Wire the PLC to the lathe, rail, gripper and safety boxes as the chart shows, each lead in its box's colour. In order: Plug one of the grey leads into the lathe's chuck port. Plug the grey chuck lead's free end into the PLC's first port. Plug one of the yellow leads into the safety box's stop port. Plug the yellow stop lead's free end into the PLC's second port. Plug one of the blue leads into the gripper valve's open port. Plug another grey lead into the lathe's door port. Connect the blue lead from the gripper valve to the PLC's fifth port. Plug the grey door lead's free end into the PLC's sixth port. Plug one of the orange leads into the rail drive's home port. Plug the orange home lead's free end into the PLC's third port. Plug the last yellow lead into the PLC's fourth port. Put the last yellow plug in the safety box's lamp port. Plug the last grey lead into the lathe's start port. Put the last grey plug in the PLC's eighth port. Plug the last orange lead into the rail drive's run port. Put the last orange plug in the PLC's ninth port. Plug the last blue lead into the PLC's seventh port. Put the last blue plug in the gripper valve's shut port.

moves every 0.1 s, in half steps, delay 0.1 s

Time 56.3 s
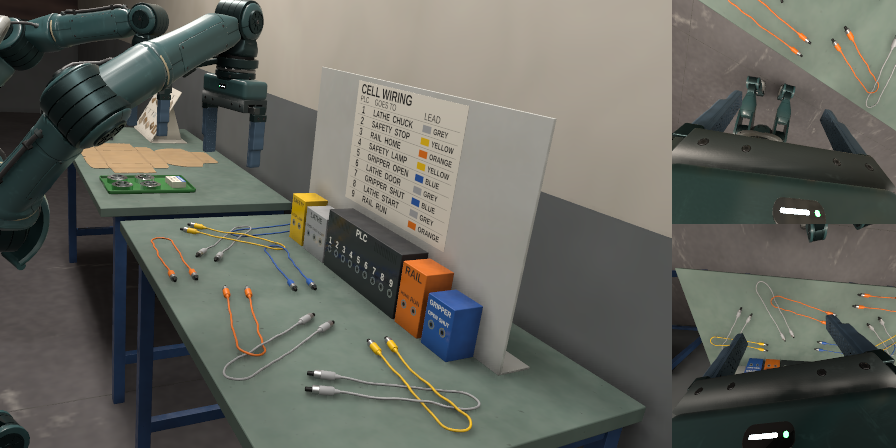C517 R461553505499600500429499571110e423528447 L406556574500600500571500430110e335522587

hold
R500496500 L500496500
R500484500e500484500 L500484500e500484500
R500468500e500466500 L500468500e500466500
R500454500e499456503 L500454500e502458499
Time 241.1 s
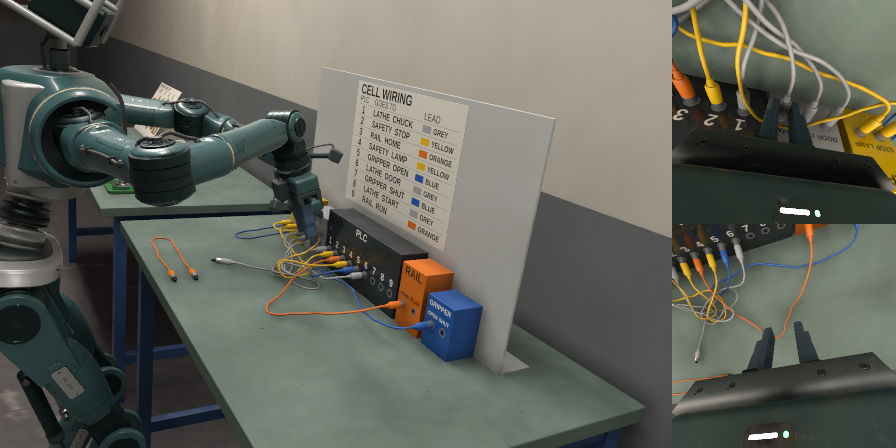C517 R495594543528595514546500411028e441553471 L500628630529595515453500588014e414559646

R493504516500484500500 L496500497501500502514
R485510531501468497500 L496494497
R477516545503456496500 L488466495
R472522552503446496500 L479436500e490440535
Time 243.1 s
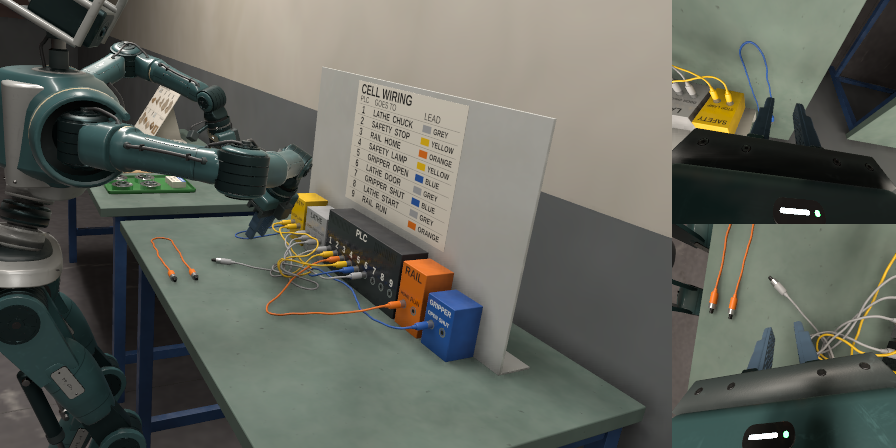C517 R463617597461588525555500584028e465558508 L436600684529595515453500588028e355533704

R472534541502440503500 L422486573e396530515
R476532534502446503500 L422484573e396534507
R482528526502458503500 L424484570
R489522518501468502500 L428484568
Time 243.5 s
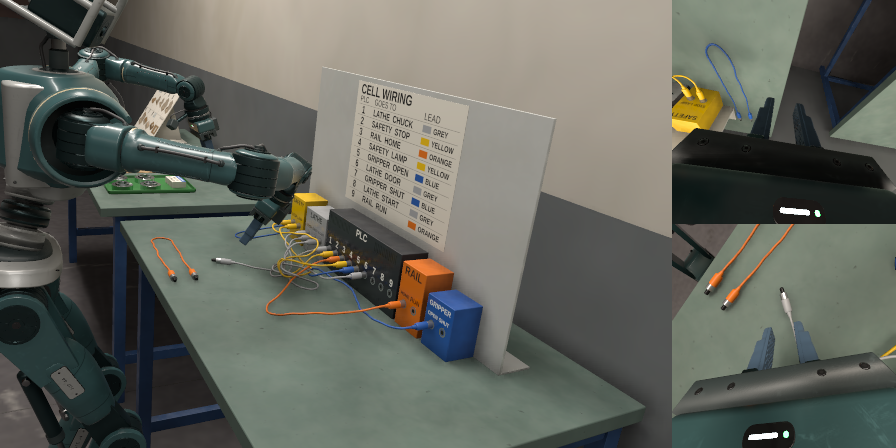C517 R457624605451587507515500599028e468563527 L418597700529594515454501589028e332539708

R493512508500484500500 L442488555
R497502504500496500500 L458492540
L479494521
L495498507
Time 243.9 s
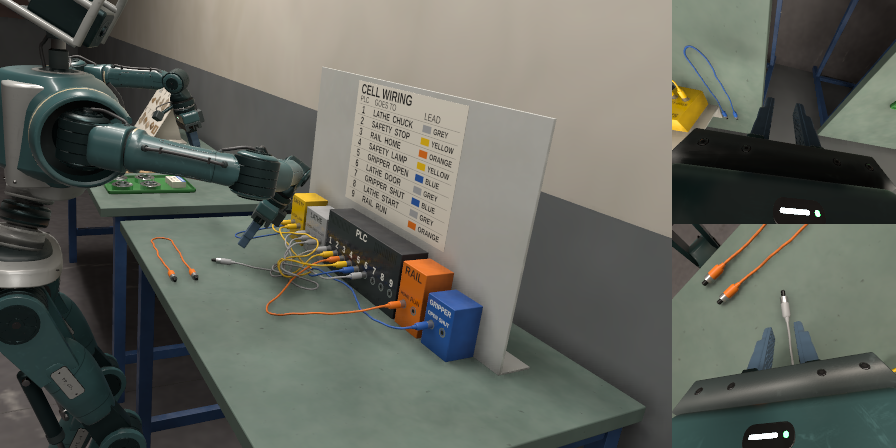C517 R456626607450586502504500600028e468565533 L407594711529595514454501589028e316548706

hold
hold
hold
R485512502500502500500
R468526504500504500500
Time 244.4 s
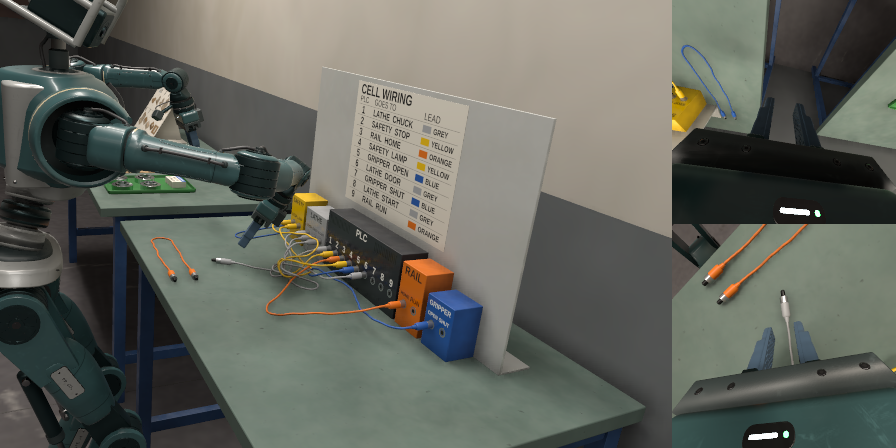C517 R456626607450586502504500600028e468565533 L407594711529595515453500588028e316548706

R460536506499504498500
R463538507499504498500
R471540505500504500500
R480540502
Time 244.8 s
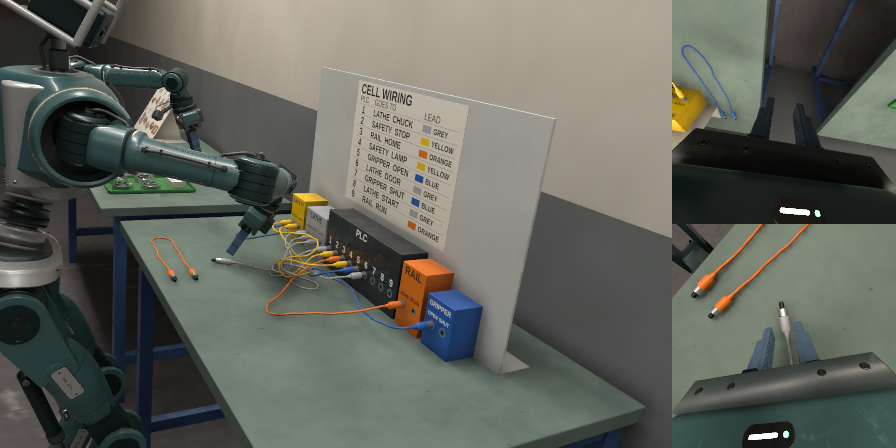C517 R448633608450587503507500600028e468568533 L407594711529595515453500588028e316548706

R487532501500502500500
R493524499
R498512501
hold
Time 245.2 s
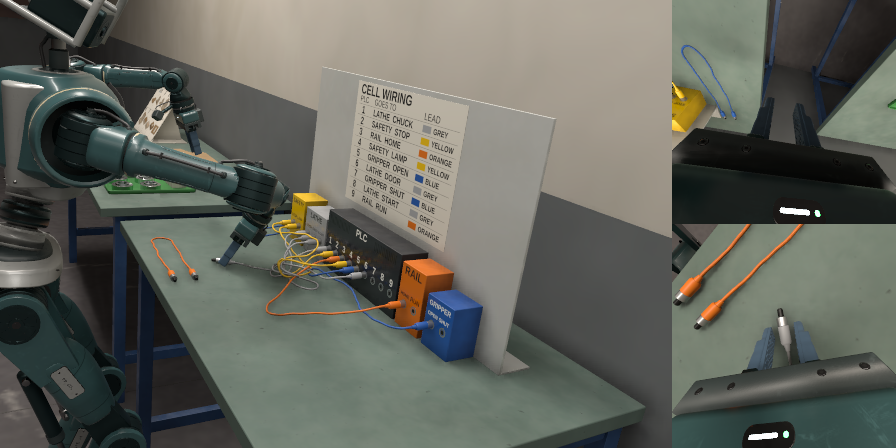C517 R445640609450587504508500600028e467572534 L407594711529595515453500588028e316548706

hold
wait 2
R500502500500500500472
hold
L500500500
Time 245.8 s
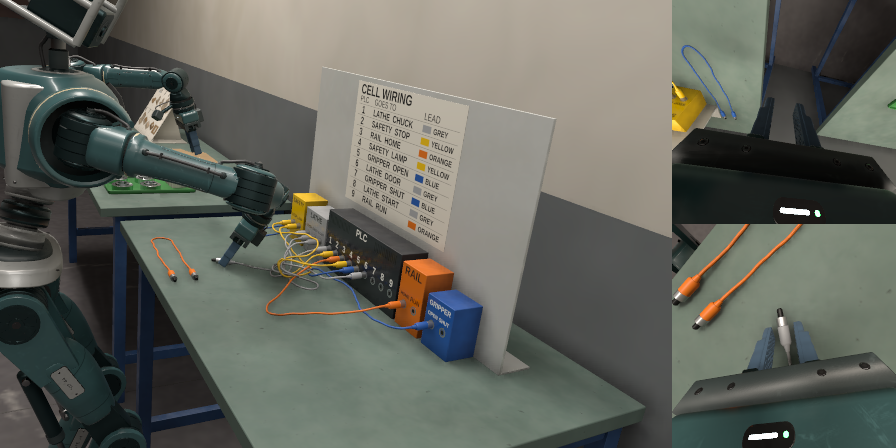C517 R445640609451587504508500600024e467572534 L407594711529595515453500588028e316548706

hold
hold
hold
hold
R499480498498504501500
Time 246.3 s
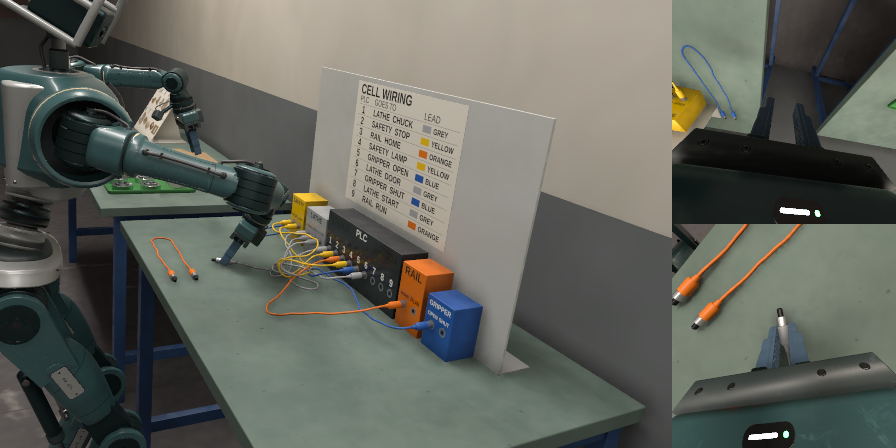C517 R445640609451587504508500600013e467572534 L406594711529595515453500588028e316548706

R500456500498510501500
R504440503502524499500
R507434501502540499500
R518424492500554500500e502456437
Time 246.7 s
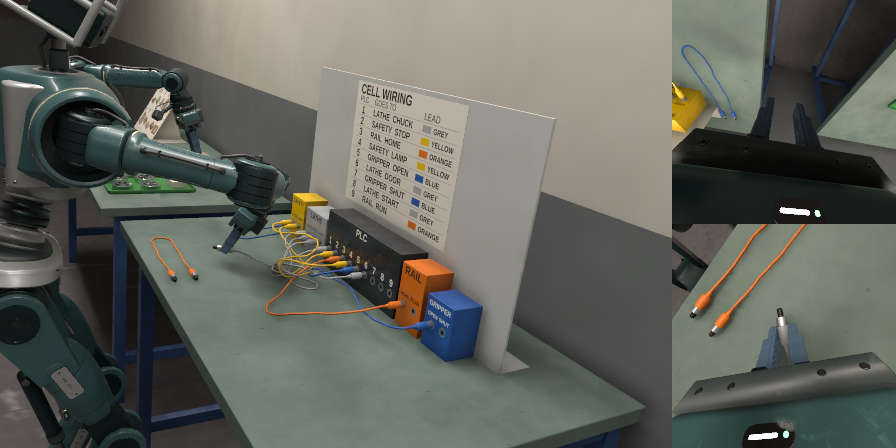C517 R445631609452587511522500598013e468569530 L407594711529595515453500588028e316548706

R531420482501562502500e497452424
R549432468501566502500
R562450456500566500500
R574468447500566500500
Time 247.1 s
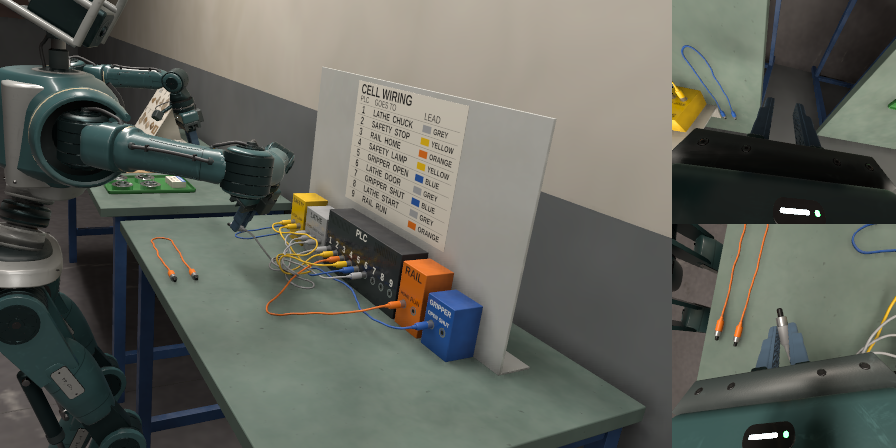C517 R454615604462587532565500576013e467559514 L406594711529595515453501588028e316548706

R579484444500566500500
R580494442500566500500
R581502441500566500500
R580504439500566500500
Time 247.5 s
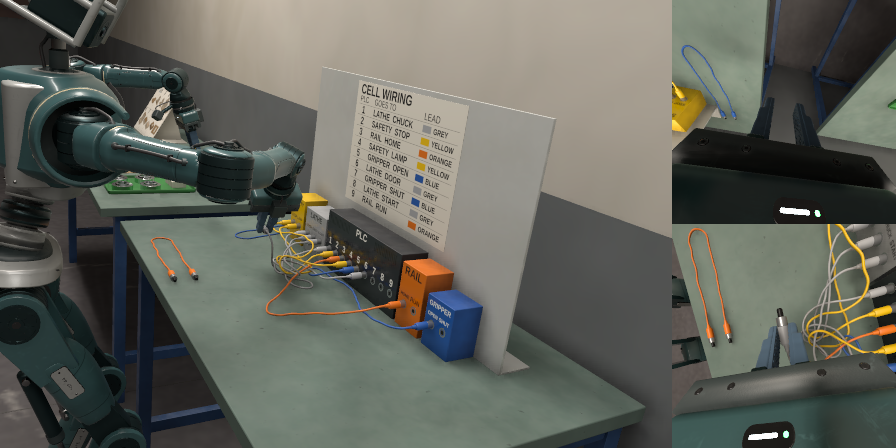C517 R471611591482587547594500535013e460557495 L407594711529595515453501588028e316548706

R580504439499566498500
R582504438499568498500e469492460
R583504435500568500500e474492466
R583506435500566500500e479494475
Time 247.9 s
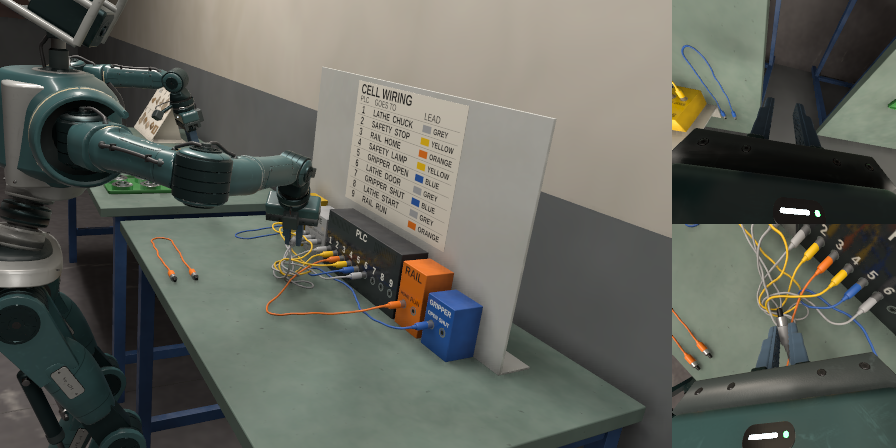C517 R490612578508587549599500484013e453556484 L407594711529595515453500588028e316548706

R584510437500566500500e489502484
R585518443499566498500e498506497
R584528449499568498500e508504510
R578534463500562500500
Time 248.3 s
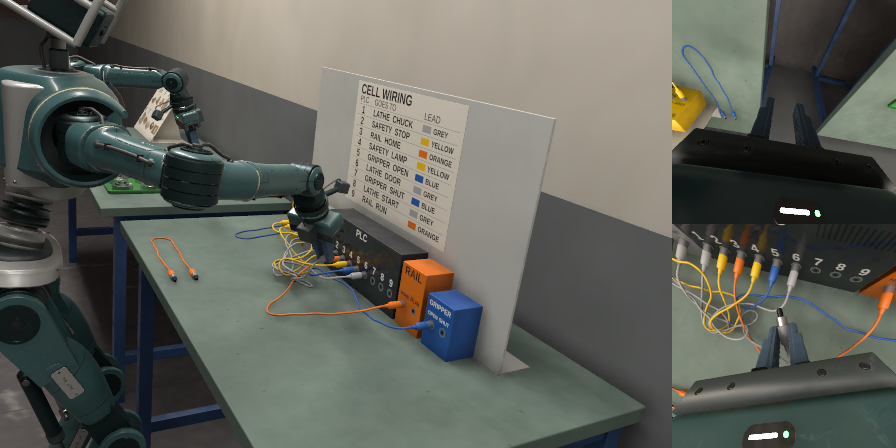C517 R508616564531587539578500438013e450556480 L406594711529595515453500588028e316548706

R569540475500556500500
R550542488499542498500
R537538497499528498500
R528534505500514500500
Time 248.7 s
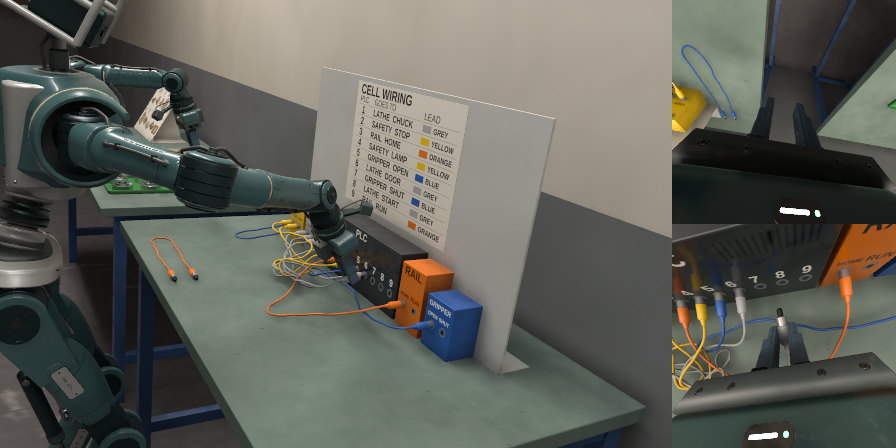C517 R522624559543587525550500414013e454558486 L407594711529595515453500588028e316548706

R521530509
R510520506
hold
R500500500
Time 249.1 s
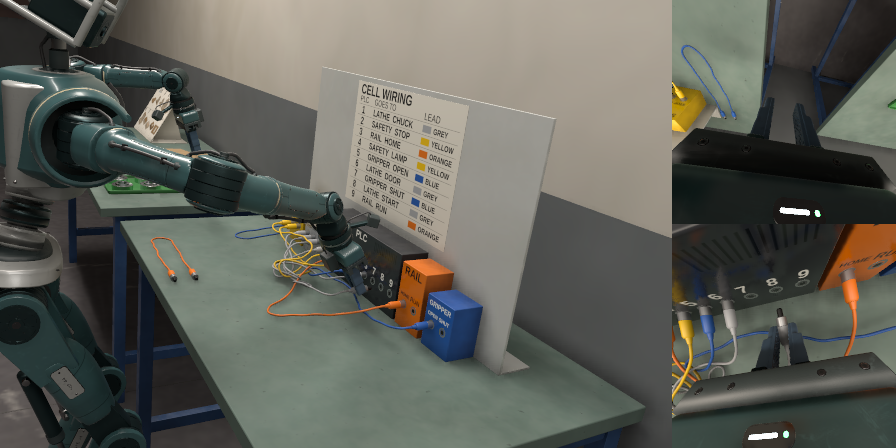C517 R526630561544587524547501412013e457560491 L407594711529595515453500588028e316548706

hold
hold
R515498506500502500500
R527498512500504500500
R525500511
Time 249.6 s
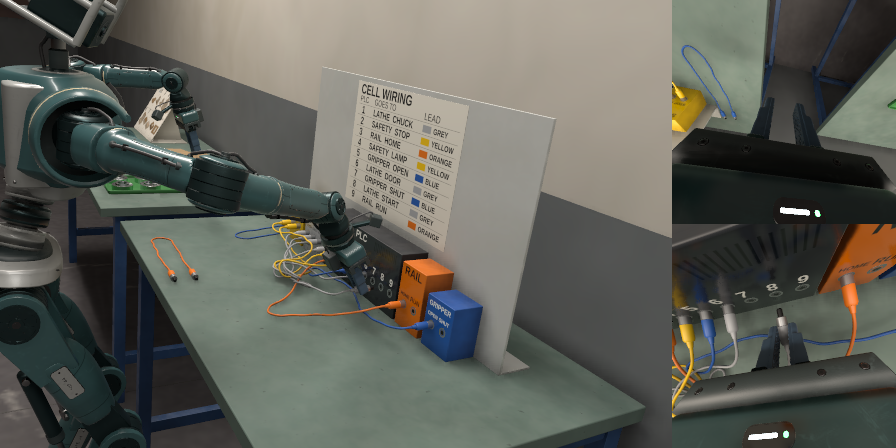C517 R528629562544587523546501411013e458560492 L406594711529595515453500588028e316548706

R517500509
R513498507499500498500
R513498507
R509498504
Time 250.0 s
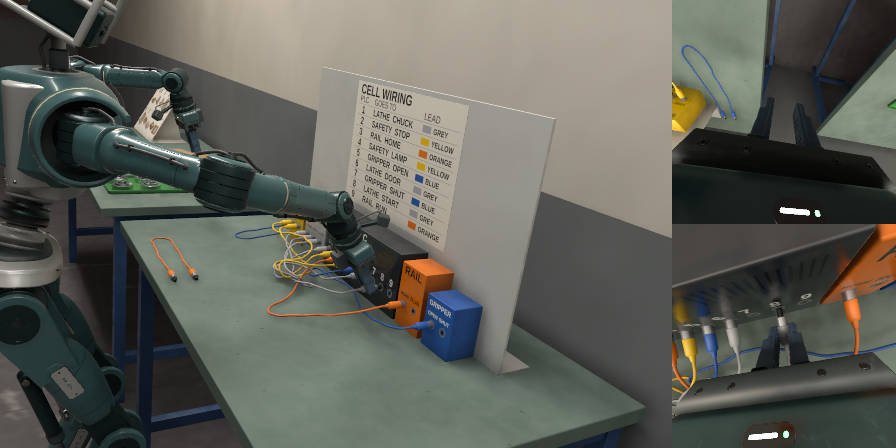C517 R532630564544587522545500411013e460561496 L406594711529595515453500588028e316548706

hold
hold
R511500503
R517500506
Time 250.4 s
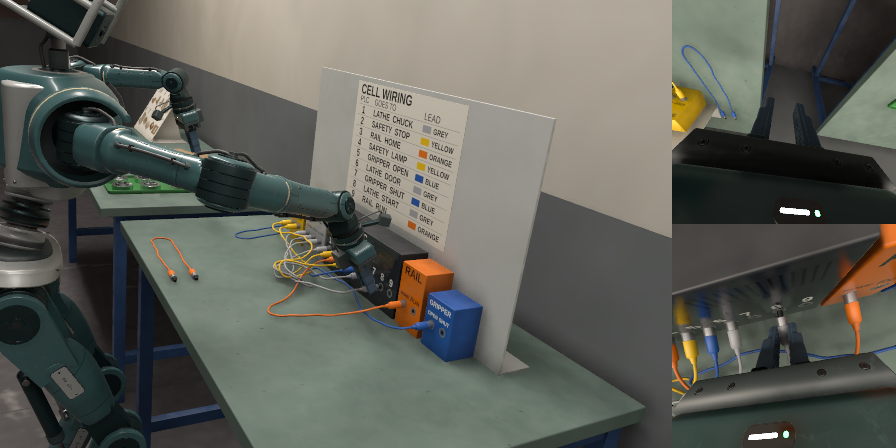C517 R532630564544587522546500411013e460561496 L406594711529595515453500588028e316548706

R518500508
R518500508
R518500508
hold
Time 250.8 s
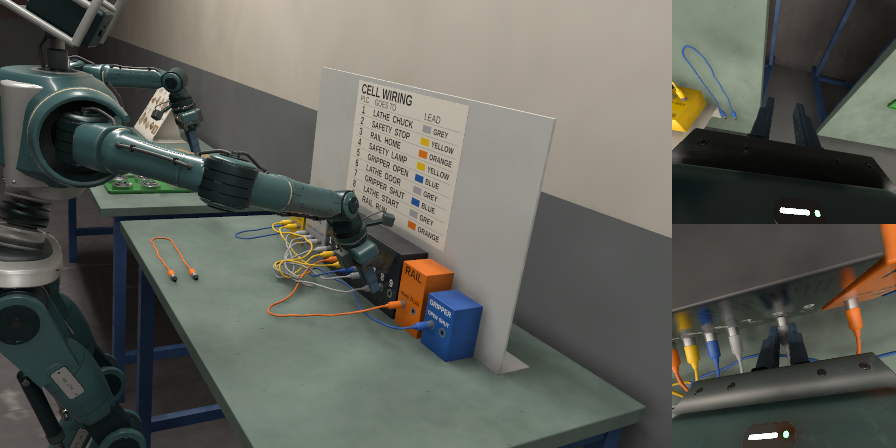C517 R534630565543587522545500411013e461561499 L406594711529595515453500588028e316548706

hold
R504500500
R499500498
R498500497
hold
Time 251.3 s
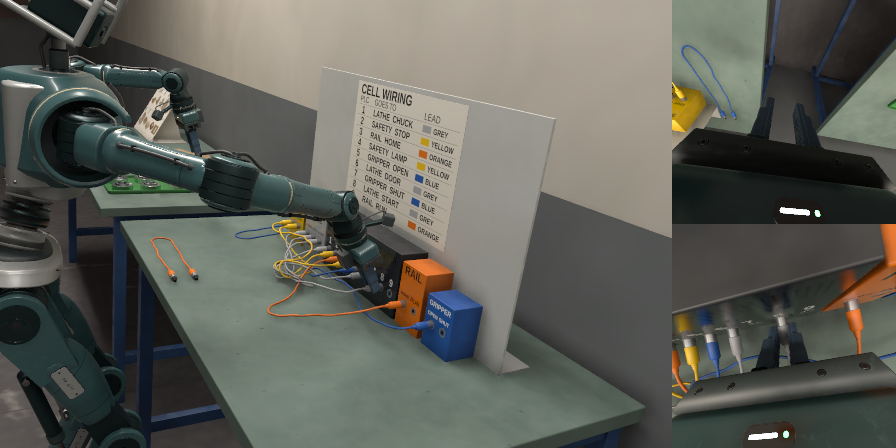C517 R534630565544587522546500411013e461561498 L407594711529595515453500588028e316548706

hold
R499498498500500500515
Re500490500
hold
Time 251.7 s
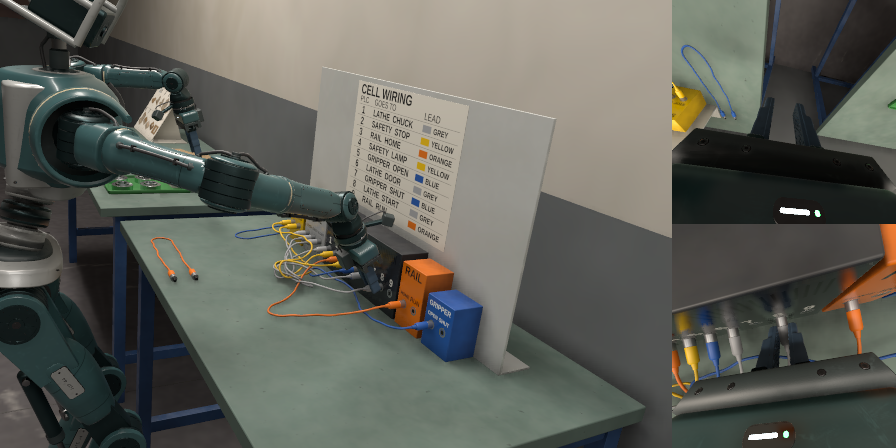C517 R534630565544587523546500411013e461561498 L407594711529595515453500588028e316548706

hold
hold
hold
hold
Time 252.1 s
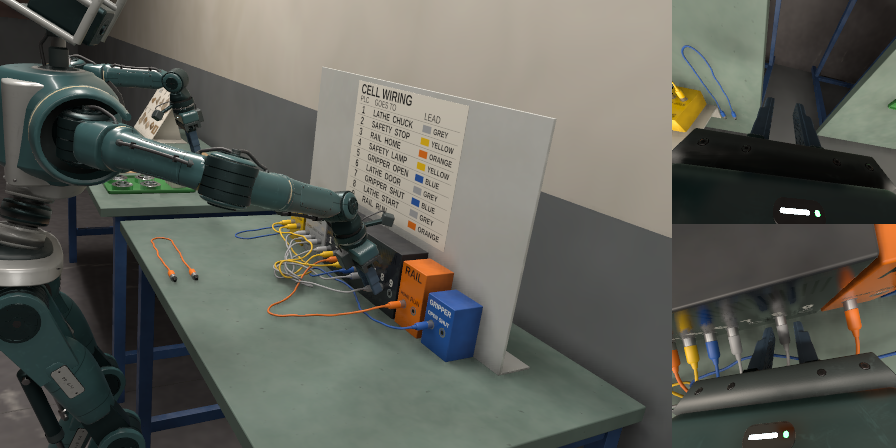C517 R534629565544587523546500411028e461560498 L406594711529595515453500588028e316548706

hold
R495488498500498500500
R489468497500492500500
R482456496500480500500
R473458501499464503500
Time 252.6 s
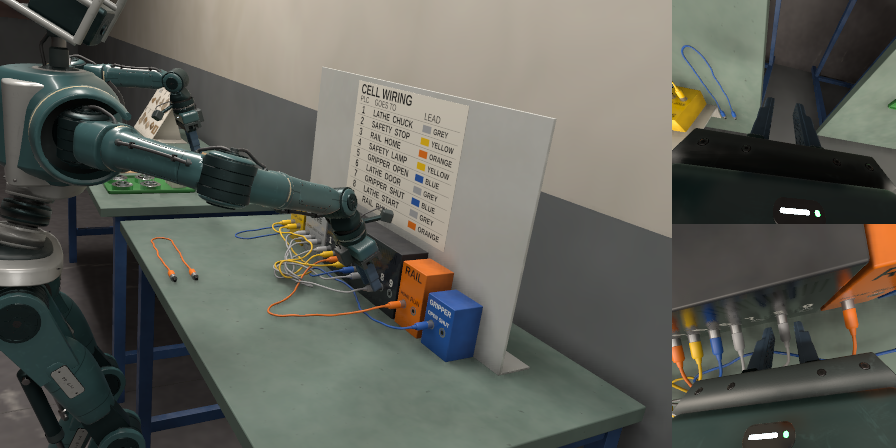C517 R533626564544587524548500412028e460559496 L407594711529595515453500588028e316548706

R463466507499448503500
R449476515500438500500
R439482518500434500500
R435488518500432500500
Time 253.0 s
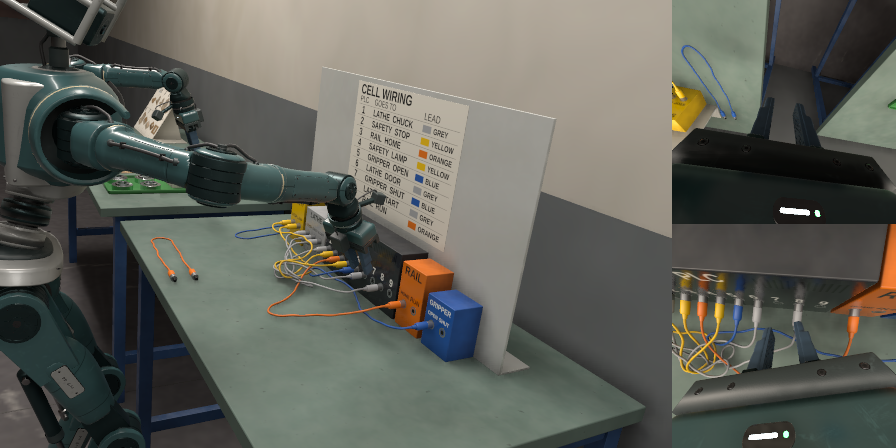C517 R524618566532587537576500435028e457557490 L407594711529595515453500588028e316548706

R435494518501432502500
R434498521501432502500
R433500519500432500500
R434502516500432500500
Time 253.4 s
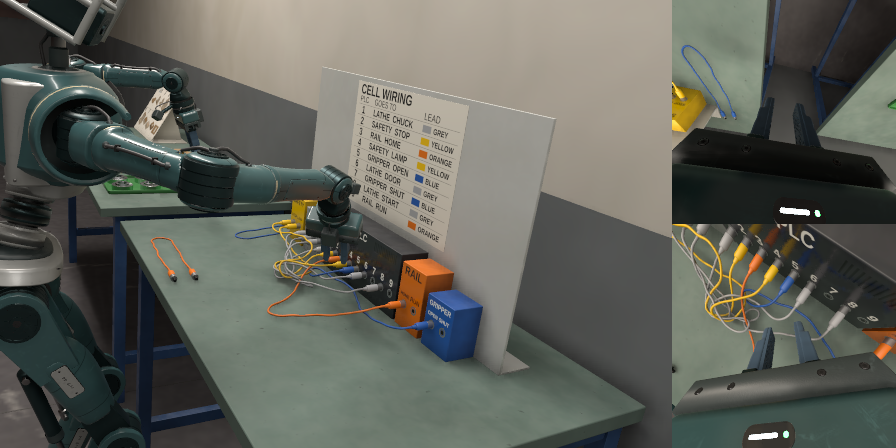C517 R510616570509587549598500481028e455559487 L407594711529595515453500588028e316548706

R434500516500432500500
R433500515500434500500
R433500515500434500500e512498518
R434500514498432501500e517494527
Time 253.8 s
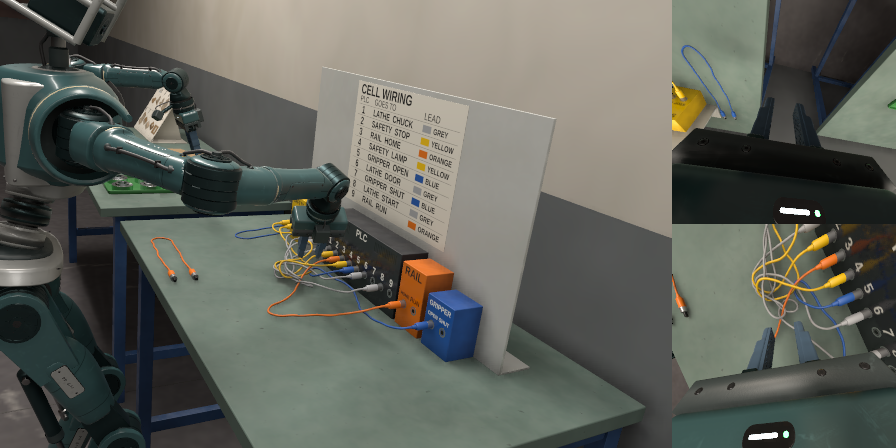C517 R495616573485587547595500532028e456560489 L407594711529595515453500588028e316548706

R436500513498432501500
R437500510501432502500
R436500508501432502500
R439500509500434500500
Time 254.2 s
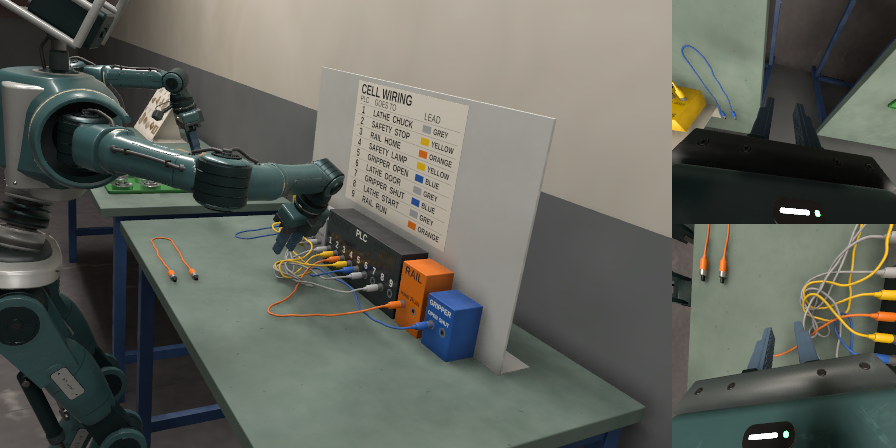C517 R480616576463587533566500575028e460560495 L407594711529595515453500588028e316549706

R439500509498434501500
R439502509498434501500
R440502508500434500500
R443500509500434500500e516496549
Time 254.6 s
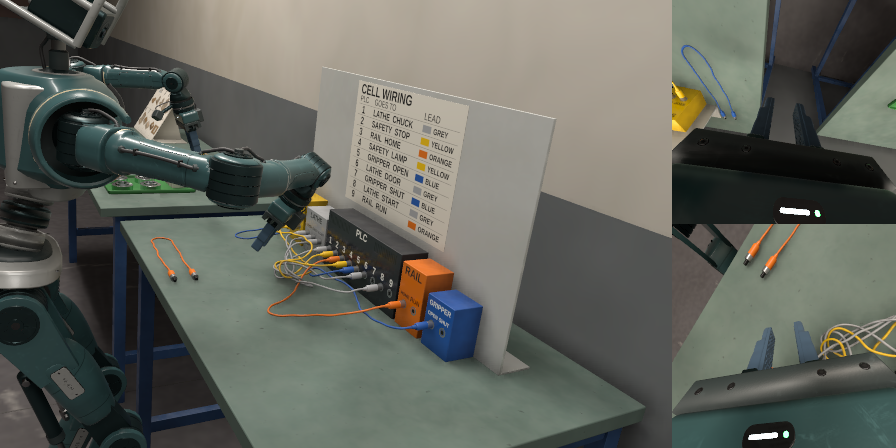C517 R466616578451587510520500598028e463561503 L407594711529595515453500588028e316549706

R443500509498432501500e516492553
R445500508498434501500
R445500508500434500500
R446498510500434500500
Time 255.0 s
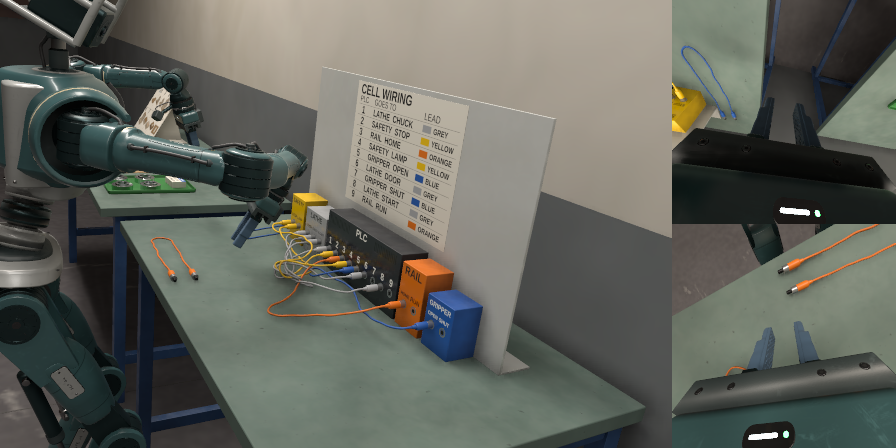C517 R453617580452587485469500595028e467560514 L406595711529595515453500588028e316548706

R446500510500434500500
R447500511500434500500e506492563
R448502513498434501500e503474571 Le500500500
R450502514498434501500e500472573
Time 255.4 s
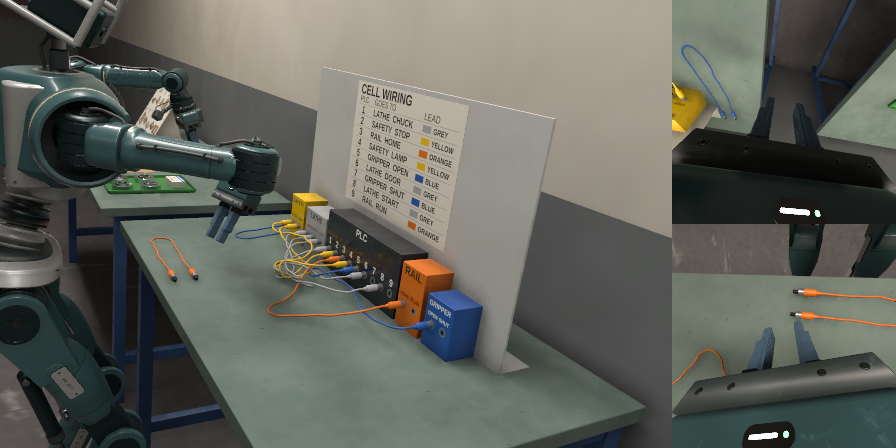C517 R441616582466587464426500567028e468560527 L407594711529595515453500588028e316548706

R450506514500434500500e495466574
R452510513500434500500e488474580
R453514515500434500500 Le502502499
R453518515500434500500e479492578
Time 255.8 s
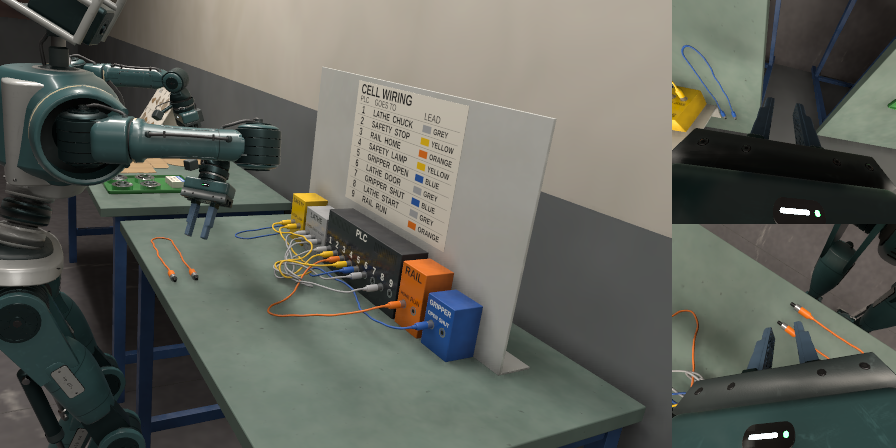C517 R430618585489587452403500523028e467553544 L406594711529595515453500588028e316548706

R458522514500438500500e473484579
R462530514498438501500e474496572
R468528513500446500500
R475524509500460500500
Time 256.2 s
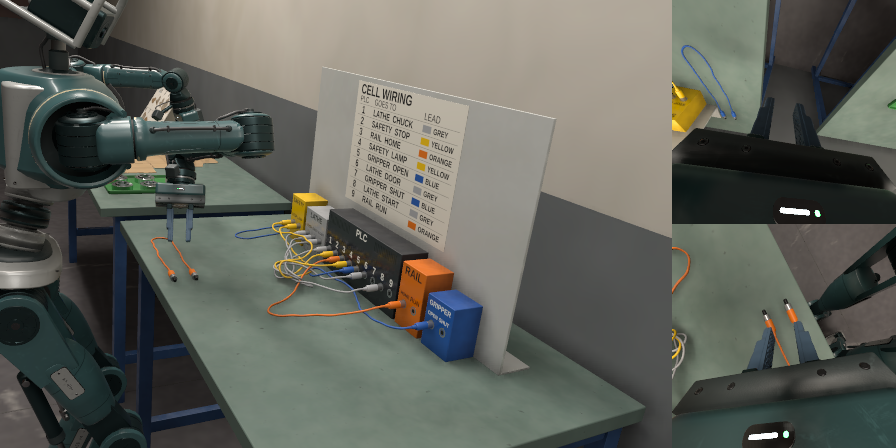C517 R421623588514586452404500473028e462552561 L406594711529595515453500588028e316548706

R485514506500476500500
R495506503500490500500
hold
hold
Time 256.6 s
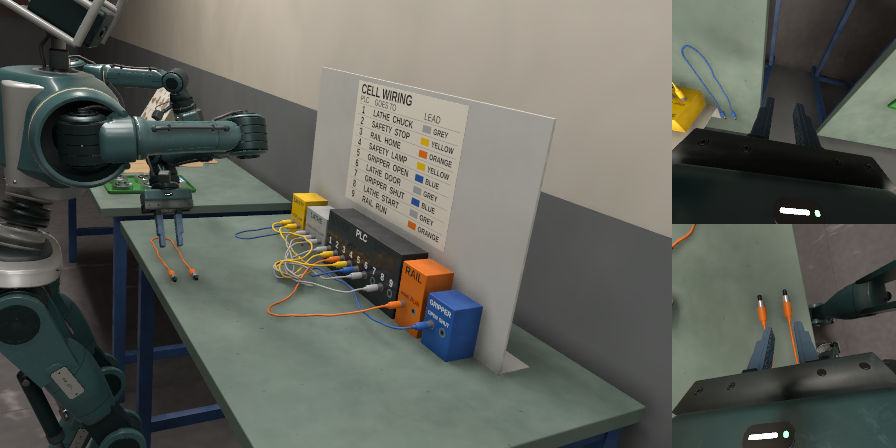C517 R417626589524586456412500453028e459553568 L406594711529595515453500588028e316548706

hold
hold
R505512484
R509524467500504500500
R511534462
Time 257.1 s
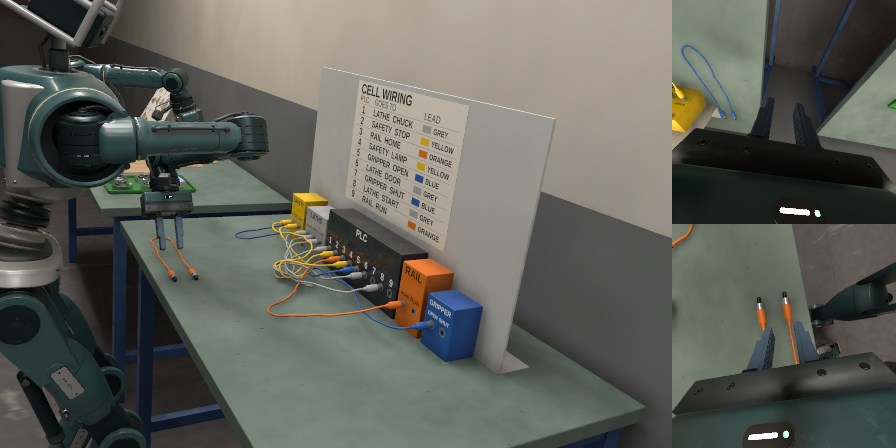C517 R418628587523586455411500454028e459554567 L406594711529595515453500588028e316548706

R510538465500504500500
R508538470
R507538480500502500500
R505532488
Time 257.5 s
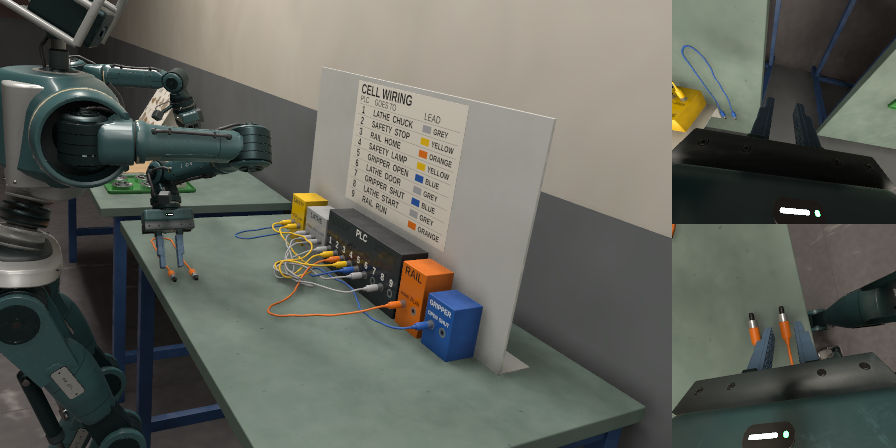C517 R420637579522586455410500456028e462558562 L407594711529595515453500588028e316548706

R502522495
R502510499
hold
hold
hold
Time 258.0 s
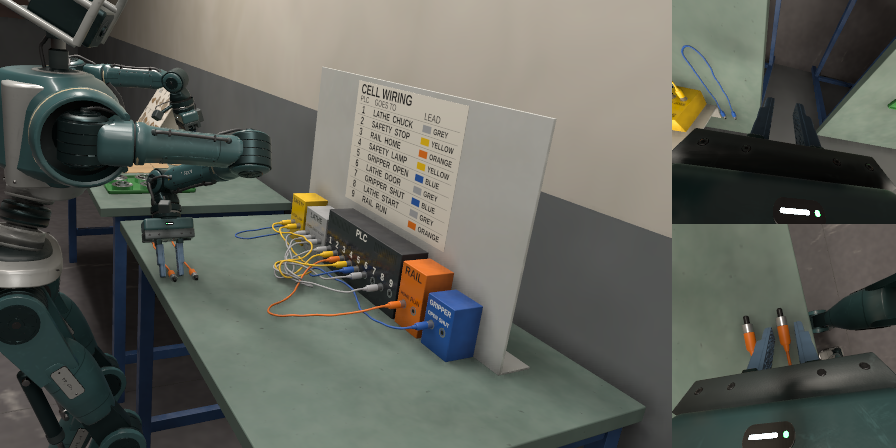C517 R420640578522586455410500456029e462561561 L406594711529595515453500588028e316548706

hold
R500502500502500499471
hold
hold
hold
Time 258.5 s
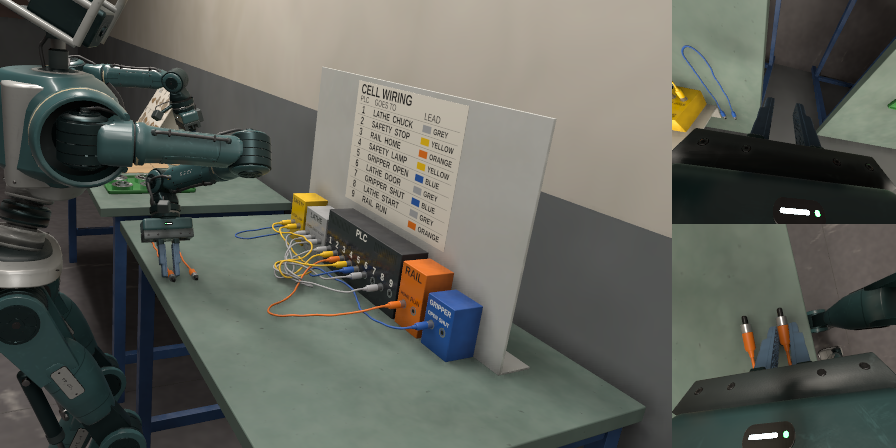C517 R420640578522587455410500456014e462561561 L406594711529595515453500588028e316548706

hold
hold
hold
R502480499500504500500
R502458499500510500500
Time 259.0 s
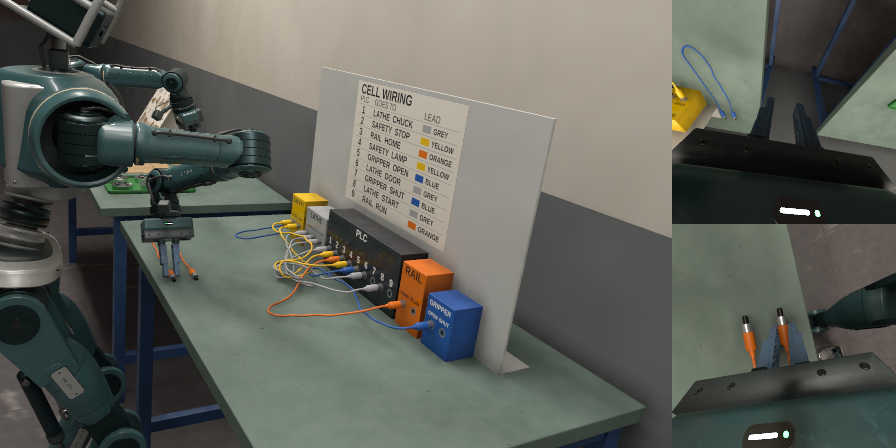C517 R420640578522587455410500457013e462561561 L406594711529595515453500588028e316548706

R499448498500526500500
R496448497500542500500
R503442494500554500500
R509436488500562500500
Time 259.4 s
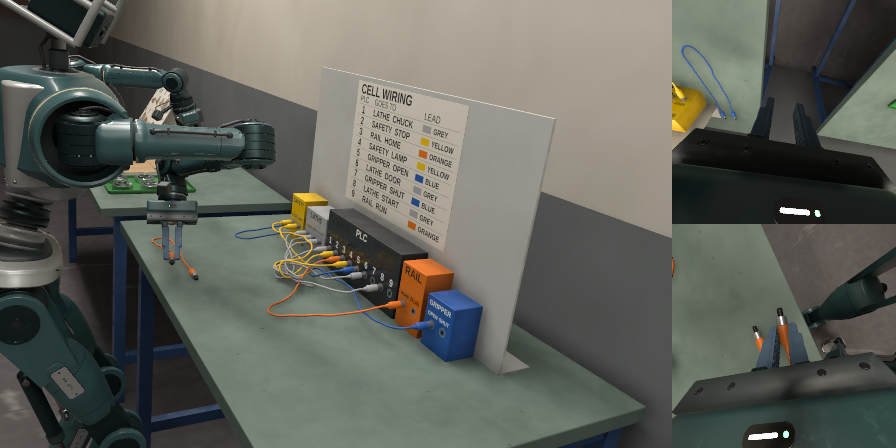C517 R420628578510587451402500480013e464555556 L407594711529595515453500588028e316548706

R519438485500566500500e517462420
R530446481500568500500e513468408
R539458476501568502500e506478400
R547468474501566502500e500484397
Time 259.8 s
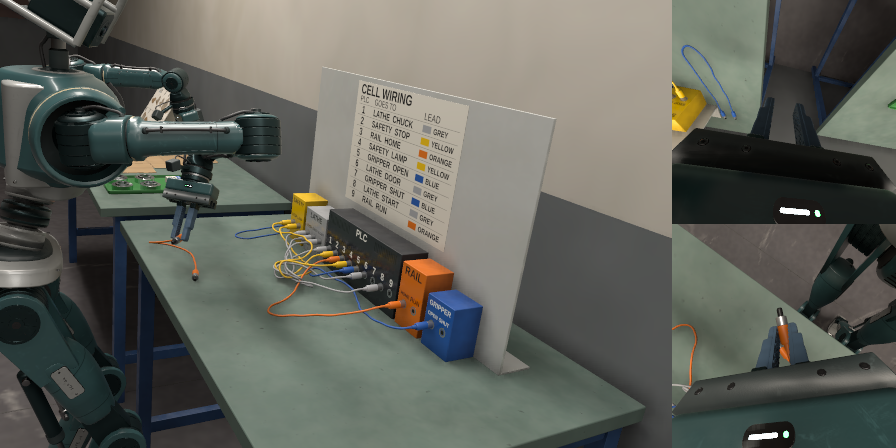C517 R425615574485587453405500531013e468548538 L407594711529595515453501588028e316548706

R553478472500566500500
R557488471500566500500
R558494472500566500500
R558500472500566500500
